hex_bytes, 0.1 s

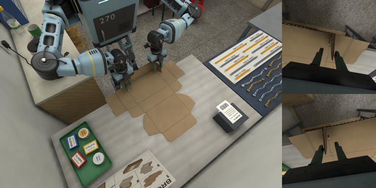R -106 750 460, 12 98 -18, 81 1 58, 37. L 91 750 591, 13 97 -19, 85 -1 52, 37. Base. Camera 816, -2 88 47, 100 3 0

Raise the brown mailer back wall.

7707D57647E28448509BA76F83A76781E8567D29C0800800800
